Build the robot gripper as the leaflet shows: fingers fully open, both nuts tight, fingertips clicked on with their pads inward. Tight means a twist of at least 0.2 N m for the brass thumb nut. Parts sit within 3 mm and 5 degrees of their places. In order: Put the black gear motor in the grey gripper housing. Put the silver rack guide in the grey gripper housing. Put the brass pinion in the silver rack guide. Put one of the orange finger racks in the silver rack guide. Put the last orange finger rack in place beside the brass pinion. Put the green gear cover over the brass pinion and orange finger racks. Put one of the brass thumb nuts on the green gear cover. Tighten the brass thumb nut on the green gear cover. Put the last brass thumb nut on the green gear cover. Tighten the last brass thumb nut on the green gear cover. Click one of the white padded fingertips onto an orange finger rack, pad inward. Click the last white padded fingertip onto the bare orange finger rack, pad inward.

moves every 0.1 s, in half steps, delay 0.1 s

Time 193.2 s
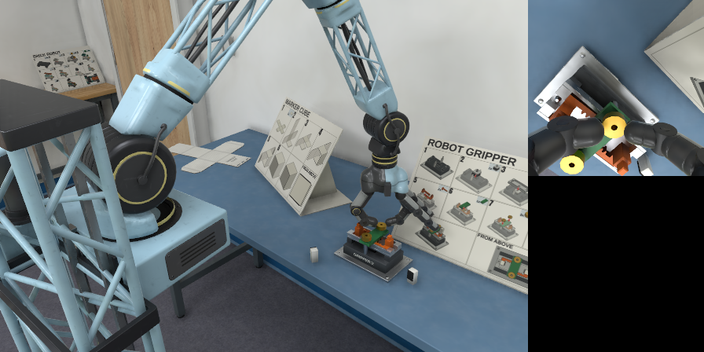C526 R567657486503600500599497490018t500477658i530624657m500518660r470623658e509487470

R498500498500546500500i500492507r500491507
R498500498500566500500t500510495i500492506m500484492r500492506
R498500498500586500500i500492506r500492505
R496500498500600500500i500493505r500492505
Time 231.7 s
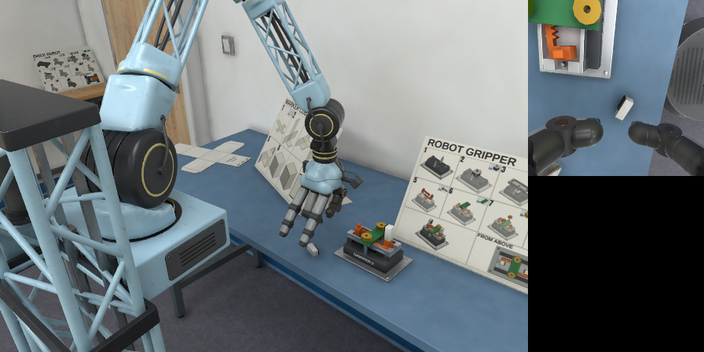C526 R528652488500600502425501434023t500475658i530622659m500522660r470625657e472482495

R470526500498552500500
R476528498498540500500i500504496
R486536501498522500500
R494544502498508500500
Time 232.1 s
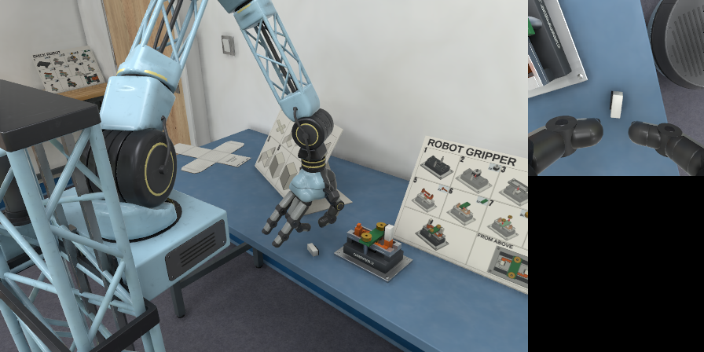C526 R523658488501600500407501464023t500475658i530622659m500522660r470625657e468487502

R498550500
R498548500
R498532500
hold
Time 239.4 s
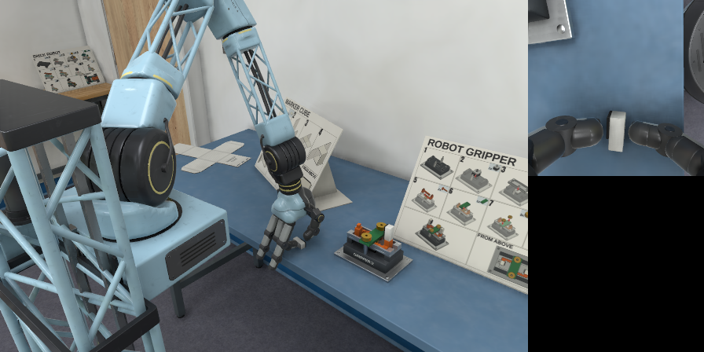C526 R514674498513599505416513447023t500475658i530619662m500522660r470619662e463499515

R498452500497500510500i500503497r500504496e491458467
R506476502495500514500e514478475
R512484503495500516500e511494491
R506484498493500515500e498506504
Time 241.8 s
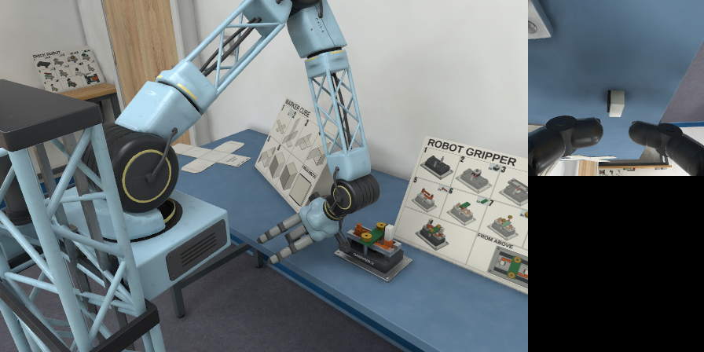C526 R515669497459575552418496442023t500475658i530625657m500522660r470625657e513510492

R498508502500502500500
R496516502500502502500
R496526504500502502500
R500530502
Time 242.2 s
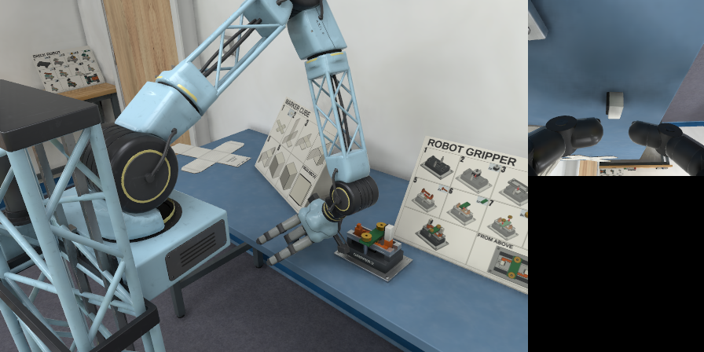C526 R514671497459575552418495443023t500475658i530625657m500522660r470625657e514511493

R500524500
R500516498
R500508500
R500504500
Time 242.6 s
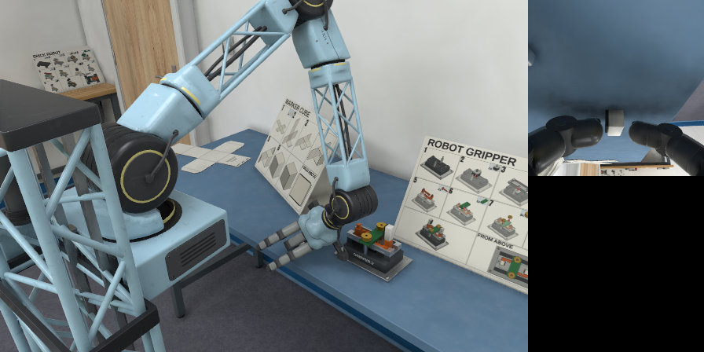C526 R514676497459575553418495443023t500475658i530625657m500522660r470625657e517516493

R500502500
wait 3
Rt500503500m500496500
Rt500505500m500495500
Rm500495500
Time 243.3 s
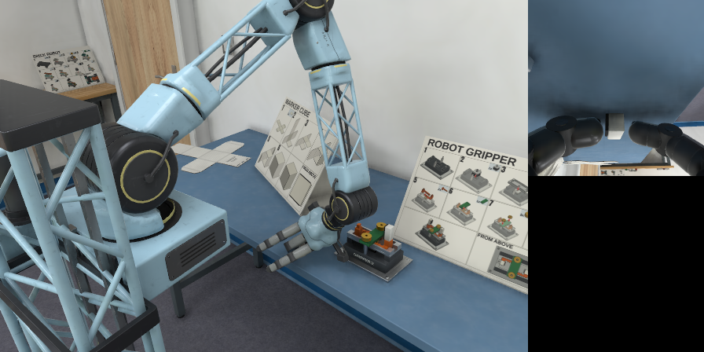C526 R514676497459575553418495443023t500476658i530625657m500522660r470625657e517516493

Rt500504500m500495500
Rt500499500m500499500
Rt500502498i500497502m500494496r500498502
Rt500505496i500493506m500488493r500493506
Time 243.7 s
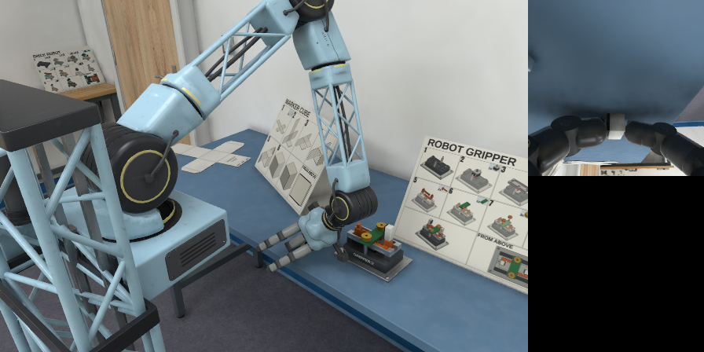C526 R514676497459575553418495443015t500479658i530625657m500518661r470625657e517516493

Rt500509495i500493506m500484491
Ri500492506m500486493r500492506
R498498500t500509496i500492506m500486493r500492506
R498494500i500492506r500492506
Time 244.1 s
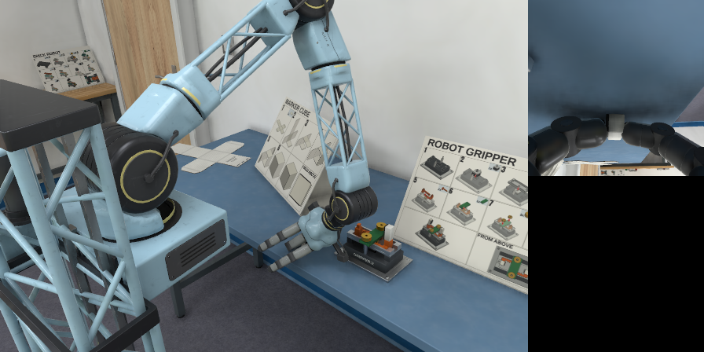C526 R514676497459575553418495443012t500480657i530616664m500515659r470617663e517516493

R500488500i500492505r500492505
R502482500i500492505r500492505
R500478500i500492505r500492505
R498472500t500509495i500492505r500492505e482476501
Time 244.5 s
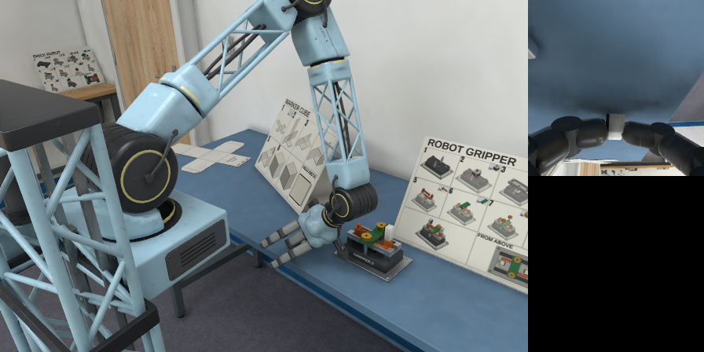C526 R514673498459575553418495443012t500480657i530607670m500516659r470607670e516514493

R498468500i500492504r500492505
R500472500i500494503r500493504
Ri500495502
Ri500496502
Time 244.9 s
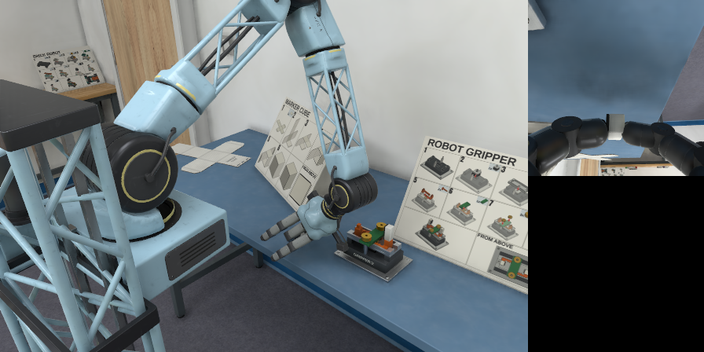C526 R514668497460575553418495443012t500480657i530598675m500516659r470599675e512509492

hold
hold
R498492502487500493500
R498486506475500484500
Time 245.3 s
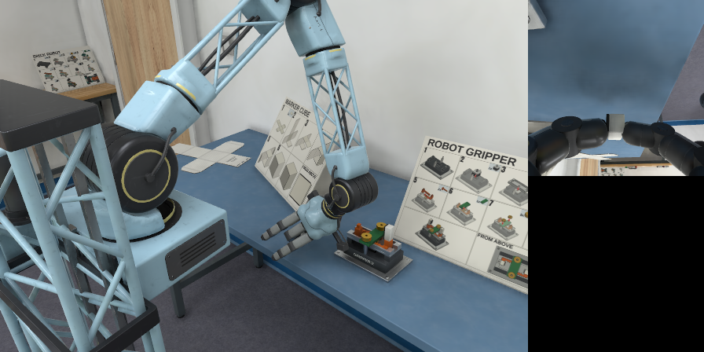C526 R514668497460575552418495443012t500480657i530595676m500516659r470597676e512509492

R495484508470500480500
R498488504468502479500
R500490502465502481500
R496488504465500481500e397468538
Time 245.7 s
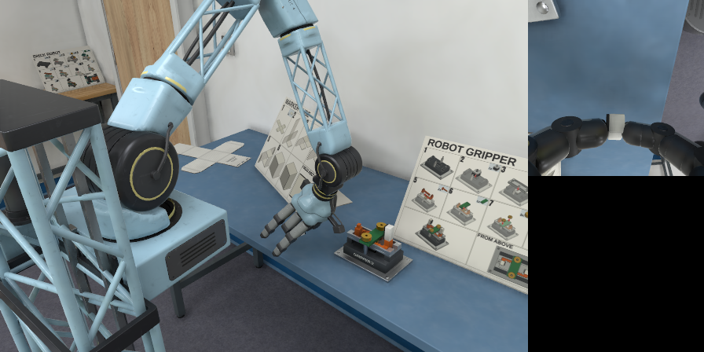C526 R514666498471589535417494445012t500480657i530595676m500516659r470597676e497499498

R496490506468500479500e395476540
R496492506468500479500
R496494504466502479500
R498496504466502479500
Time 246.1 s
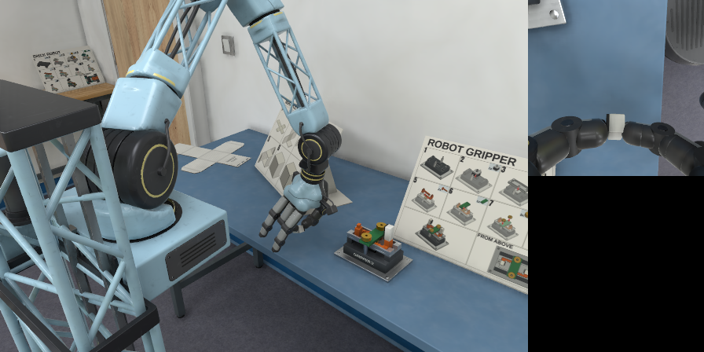C526 R513664498483598514416493447012t500480657i530595676m500516659r470597676e477494505

R498498506468500479500e400512544
R498498506470500480500
R498500504471500480500
R498502504471502482500
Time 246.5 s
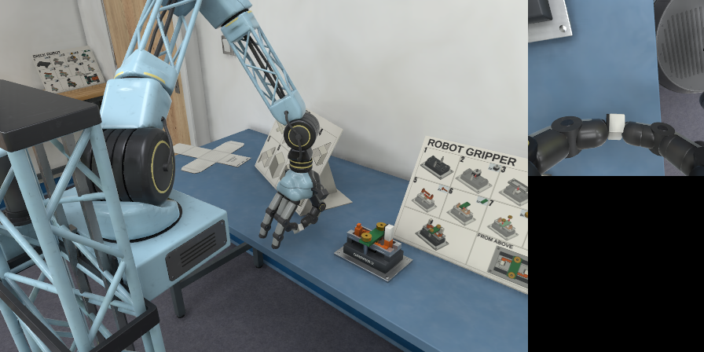C526 R513663499496600492414493449012t500480657i530595676m500516659r470597676e457496514

R498502504469502482500
R498504504468500479500
R496504506468500479500
R496506506468500479500
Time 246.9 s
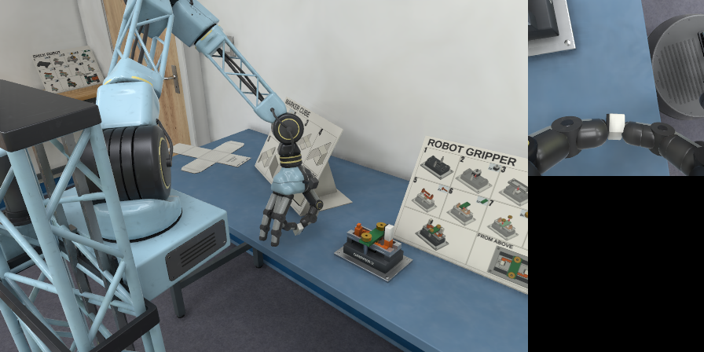C526 R513664499508596472413493451012t500480657i530595676m500516659r470597676e433509526

R498506504469500482500
R498506504475500484500
R500506502479500486500e420598520
R500508502481500488500e414614517
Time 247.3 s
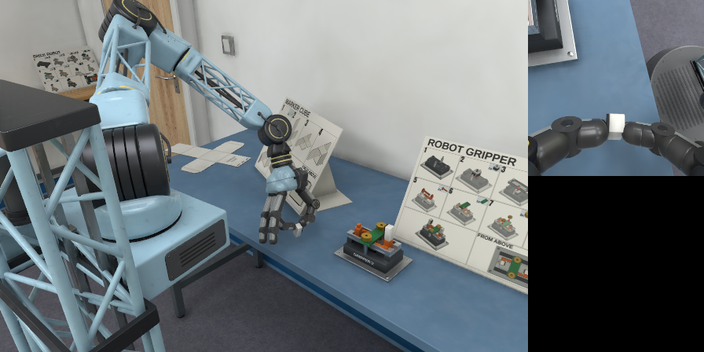C526 R513664500519587454412494453012t500480657i530595676m500516659r470597676e412529533

R498508502483500489500e413630511
R498506504483500489500e418630502
R500506500483500489500e426632494
R500506502483500491500e437634491
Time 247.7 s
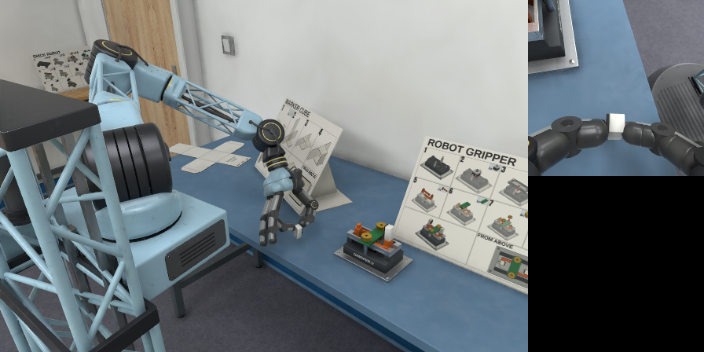C526 R512665500525579444412495454012t500480657i530595676m500516659r470597676e395554536

R498506502485502491500e445636484
R500508502485502491500e454636478
R500512500485500491500e460632473
R500504502487500491500e472610472
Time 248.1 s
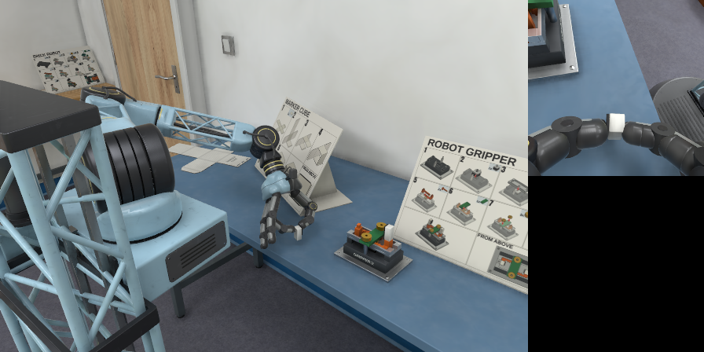C526 R512666500530570435411496455012t500480657i530595677m500516659r470597676e383582533

R498506498492500495500
hold
hold
hold
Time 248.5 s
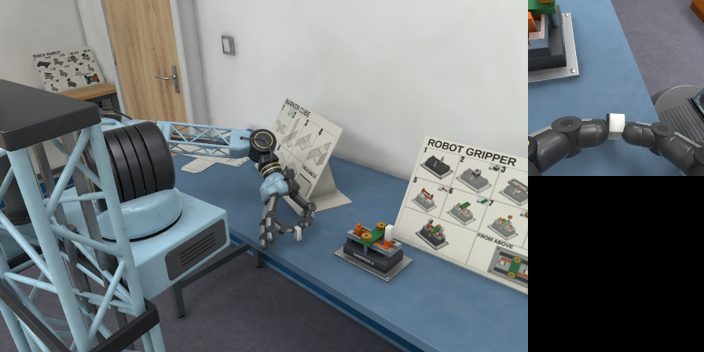C526 R512667500532566432411497455012t500480657i530595677m500516659r470597676e379596529

R502506500e500512498
R502510500498498500500e500518496
R502508500
hold
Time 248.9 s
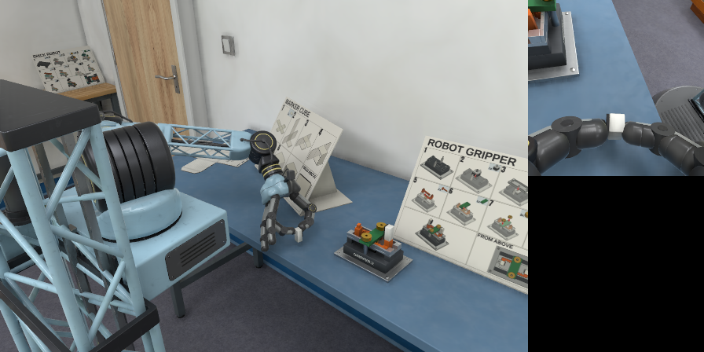C526 R512668500533565431411496454012t500480657i530595677m500516659r470597676e379598529

hold
R500502498500488500500
R498502498500474500500
R496502498500468500500
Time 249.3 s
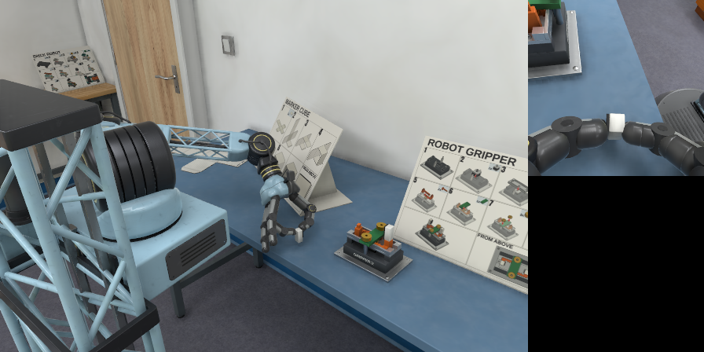C526 R513669500536565433414496449012t500480657i530595677m500516659r470597676e378598528

R496502498502466500500
R496502496500466500500
R496502496500470498500
R498506498500480498500e473504480
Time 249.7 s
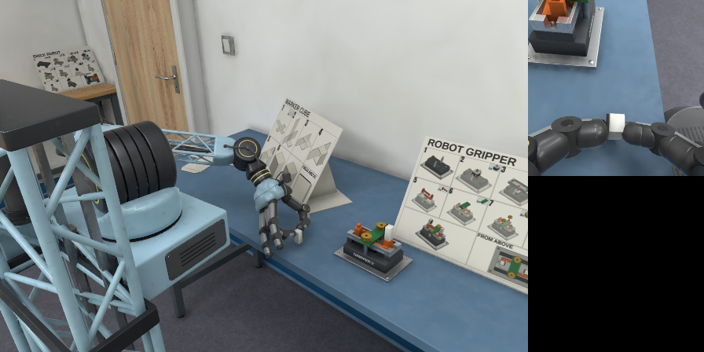C526 R512669500551565444428496430012t500480657i530595677m500516659r470597676e367596522

R500512500
R500512500
R500510500
R500506500
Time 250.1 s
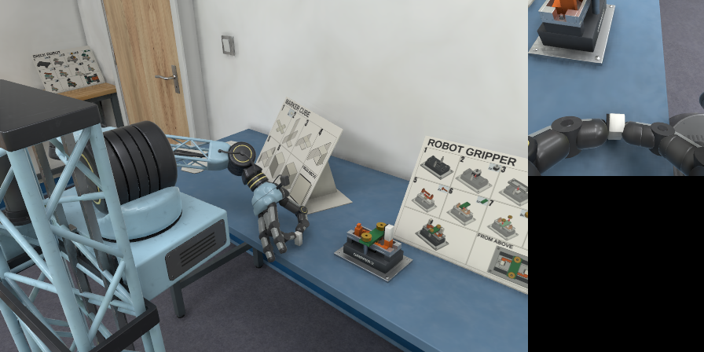C526 R512671500555565447432497426012t500480657i530595677m500516659r470597676e364597520

R500504500
hold
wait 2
Rt500505498m500493497
Rt500501500m500499500
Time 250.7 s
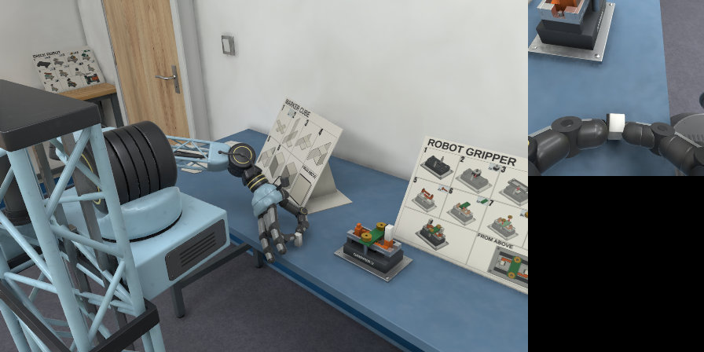C526 R512672500555565447432497426012t500480657i530595677m500516659r470597676e364597520

Rt500499500m500501500
hold
Rt500499499m500500499
Rt500499499m500500499
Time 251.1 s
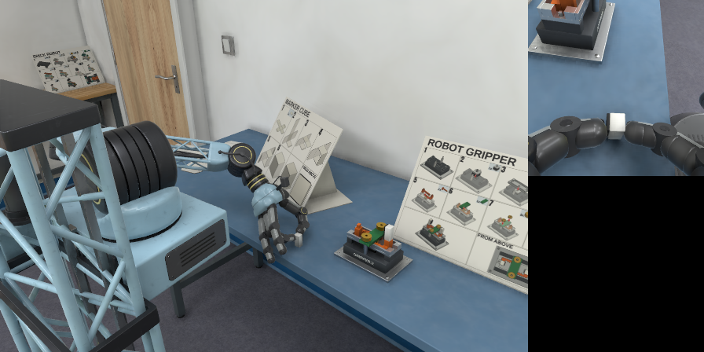C526 R512672500555565447432497426015t500479657i530595677m500518660r470597676e364597520

Rt500495500i500502499m500504499r500502499
Rt500494500i500516492m500506500r500514492
Rt500495501i500522487r500520487
Rt500498501i500522486m500503501r500520487
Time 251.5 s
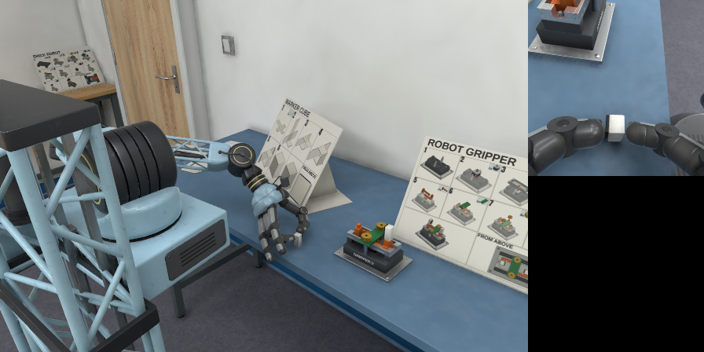C526 R512672500555565447432497426021t500476657i530598675m500521659r470600674e364597520

Rt500500501i500515488r500514490
R500500498i500510492r500509492
R498498500t500501500i500506495r500505495
R496494502r500503497
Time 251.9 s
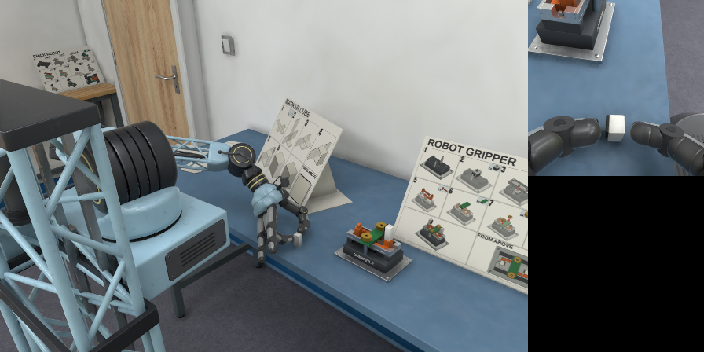C526 R512672500555565447432497426026t500474658i530621660m500524660r470621660e364597520

R491476507i500501499r500505496
R485448515e483474493
R487442515506500506500e492450503
R496464504515500515500i500501499e514418523
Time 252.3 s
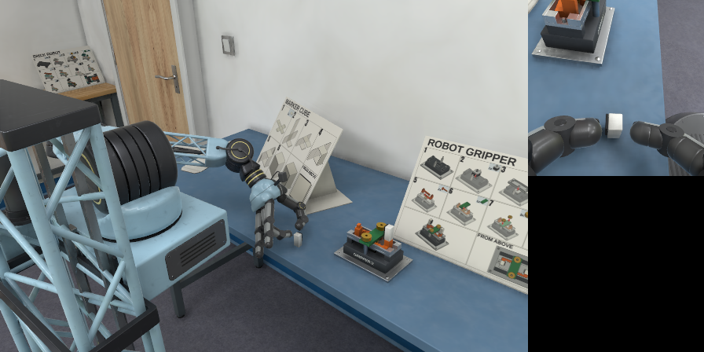C526 R510667502555565447432497426026t500474658i530624658m500524660r470623659e362594519

R506486496520502522500e543390541
R509494493524502524500
R506494494524500526500e565386539
R506494494524500524500
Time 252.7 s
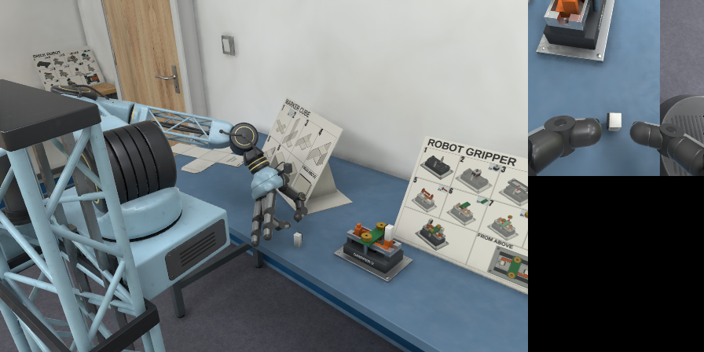C526 R510662502545578456432497426026t500474658i530625657m500524660r470625657e369574526

R506492494524500524500
R508492495524502524500
R509494493524502526500
R507496492524500526500
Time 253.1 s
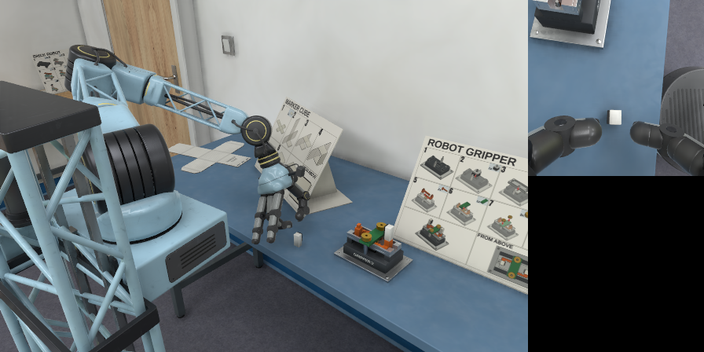C526 R511661501530591471433499426026t500474658i530625657m500524660r470625657e385552531

R507494492526500524500e601420514
R507494492526500524500e606430510
R505496492524500526500e610436507
R507498490524502526500e614444501
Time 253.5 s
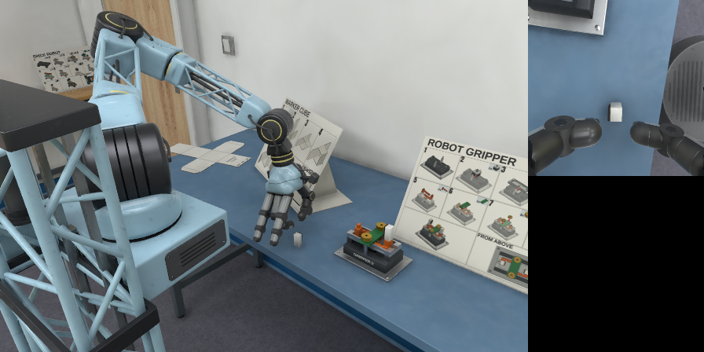C526 R512660500514598487433500426026t500474658i530625657m500524660r470625657e405535534

R506496494521502520500e590460499
R502498496511500511500
hold
R500500500
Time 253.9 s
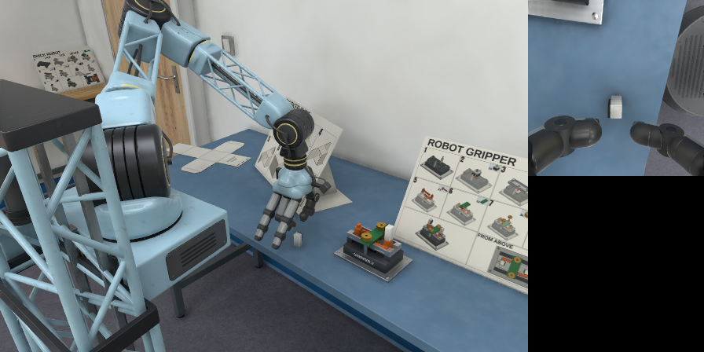C526 R513660499501600501432501426026t500474658i530625657m500524660r470625657e422527534

hold
R502494500500494500500t500499500m500501500
R500484500500484500500
R498480502500468500500
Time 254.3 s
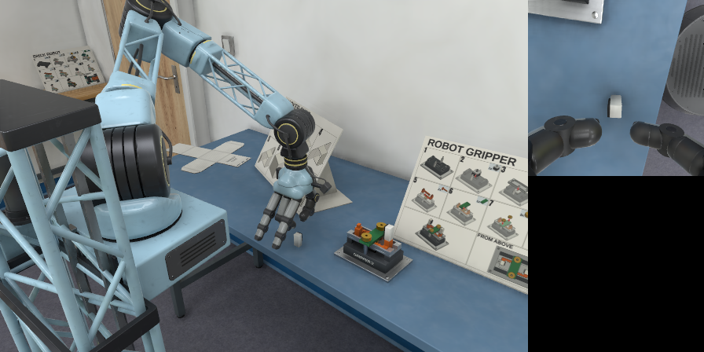C526 R513660499500600501433501425026t500474658i530625657m500524660r470625657e423526534

R498486500500450500500e494488494
R498494500500434500500e496496498
R500498500500424500500
R500498500500418500500e504488496
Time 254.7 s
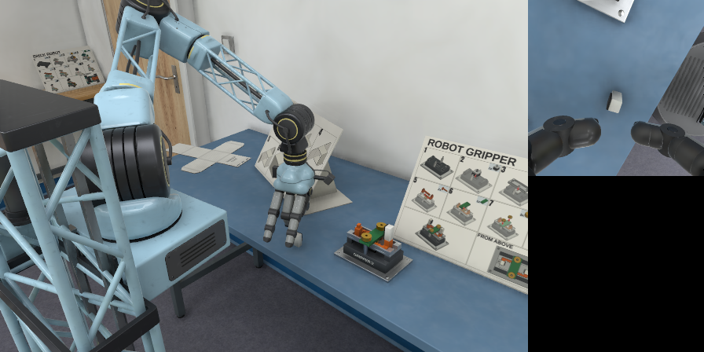C526 R512657499500600501462501408028t500473658i530625657m500524660r470625657e422524533

R500500500500414498500
R498502502500414498500e500492496
R498500500500414500500
R500500500500414500500e506490496
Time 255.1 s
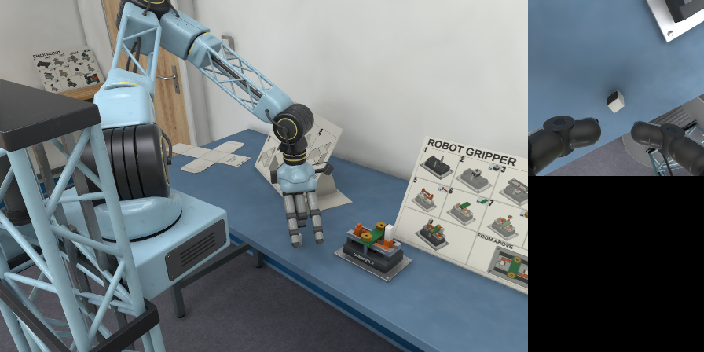C526 R512657500500600501522501402028t500473658i530625657m500524660r470625657e423521532

R500500500500414500500e504492498
R498500500500414500500
R498500500500414500500e504492496
R500500500500414500500
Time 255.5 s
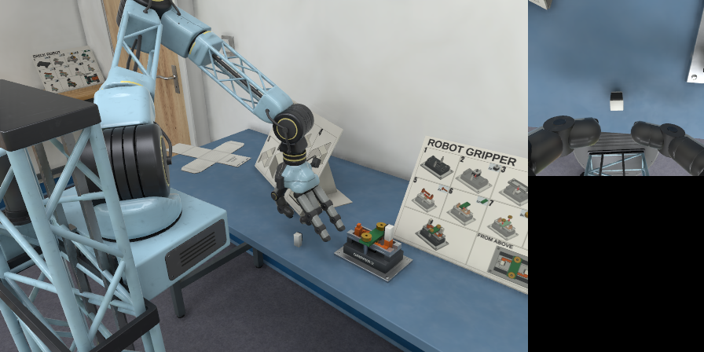C526 R512657500500600501575501434028t500473658i530625657m500524660r470625657e424519531

R500502500500414498500e502494496
R500502500500414498500
R500502500500414500500e506492496
R502502502500414500500
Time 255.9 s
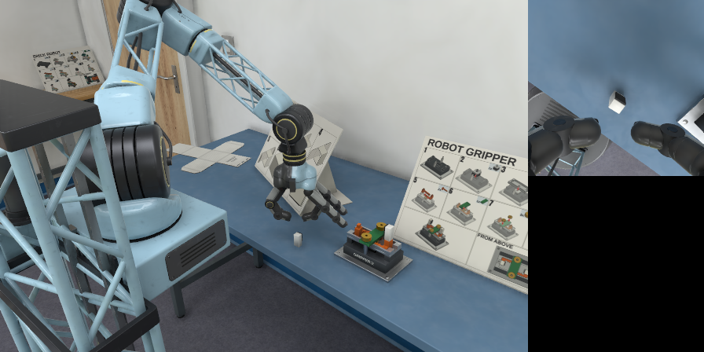C526 R512657500500600501600500490028t500473658i530625657m500525660r470625657e425517530

R502504500500418500500e510494499
R502504500500426500500
R500504500500436500500e504498500
R500504500500448500500
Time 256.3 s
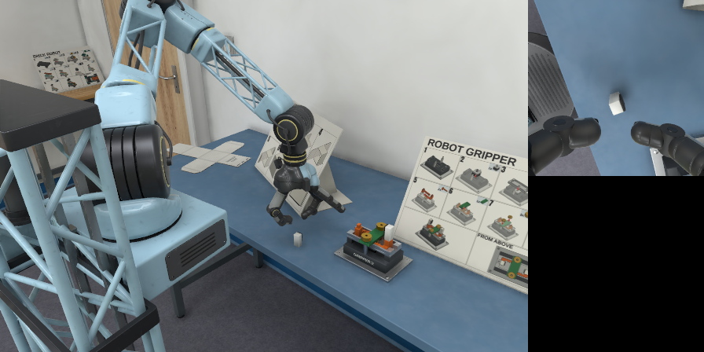C526 R512658500500600501588500547028t500473658i530625657m500525660r470625657e428516529

R500504500500460500500
R500504500500472500500
R500504500500482498500
R500504500500490498500
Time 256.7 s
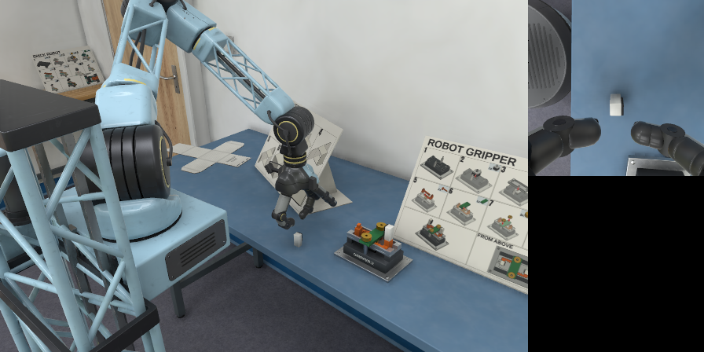C526 R512659500500600501569500572028t500473658i530625657m500525660r470625657e429515529

hold
hold
hold
R500516498500502502500e505518510
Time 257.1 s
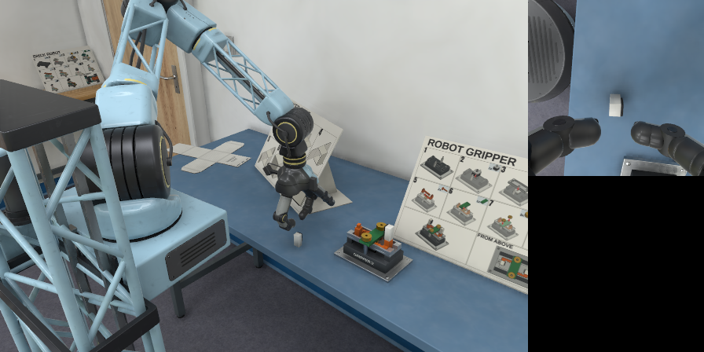C526 R512660500500600501566499575028t500473658i530625657m500525660r470625657e429515529

R502532498
R502538498
R502532498
R498526498
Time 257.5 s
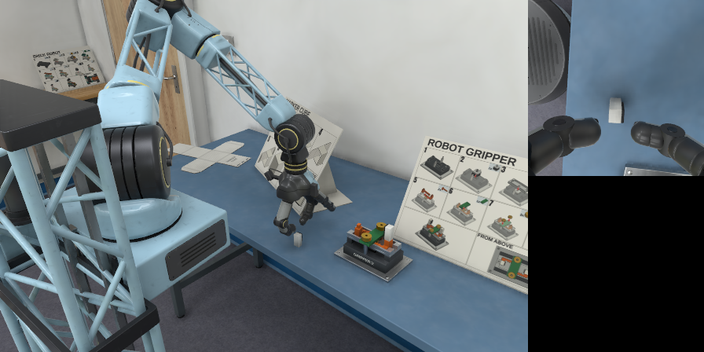C526 R513665500499600500566500575028t500473658i530625657m500525660r470625657e431519531

R500522498
R500514500
R500508500
hold
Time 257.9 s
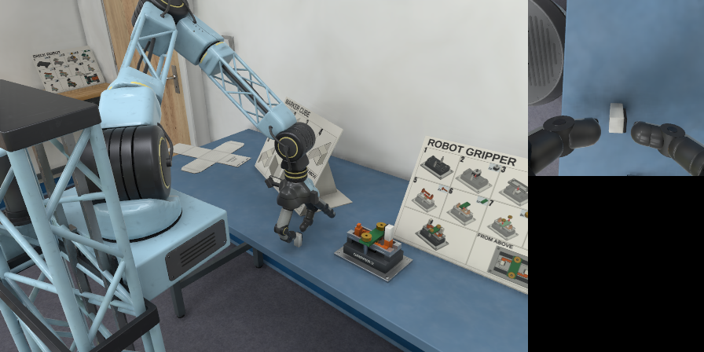C526 R512669500499600500566500575028t500473658i530625657m500525660r470625657e433523533

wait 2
Rt500504500m500497500
Rt500505500m500495500
Rt500505500
R500500500t500504500m500495500
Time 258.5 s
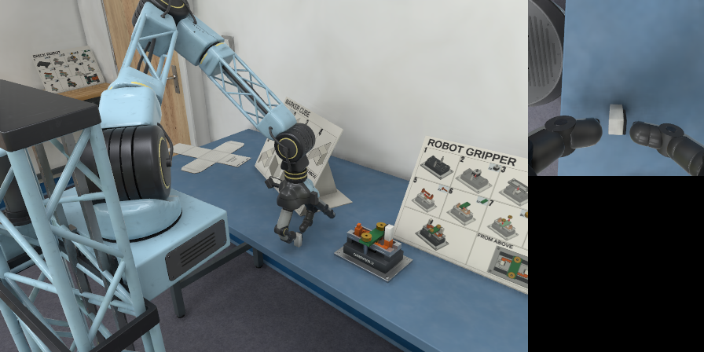C526 R512670500500600501566500575023t500476658i530625657m500522660r470625657e434523533

Rm500495500e494506504
Rt500503500m500495500
Rt500503500m500495500
Rt500504500m500495500
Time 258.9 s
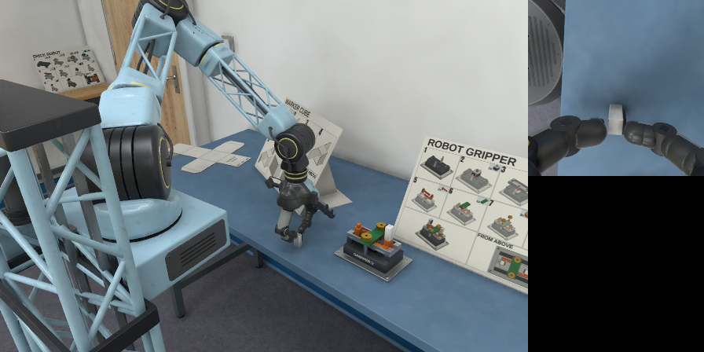C526 R512670500500600500566500575014t500479658i530625657m500517660r470625657e433524533

Rt500504500m500495500
Rt500501499i500499500m500497499r500499501
Rt500504497i500495505m500491495r500496503
Rt500508494i500493506m500485490r500493506
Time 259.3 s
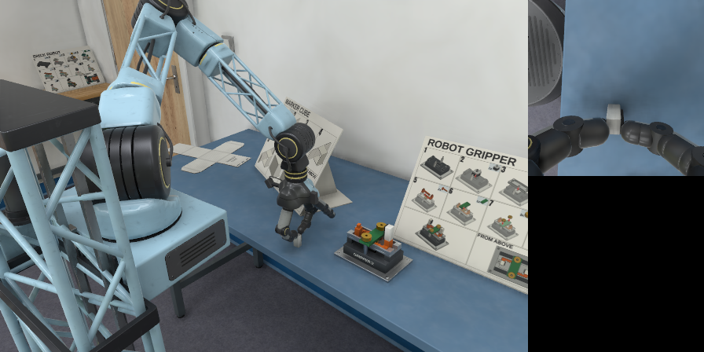C526 R512669500500600501566500575010t500481659i530624657m500515661r470625657e433524533

R500498500t500509494i500492506m500484490r500493506
R500494500t500511494i500492506m500483490r500492506
R500486500i500492506m500483491r500492506
R500478500i500492505r500492506
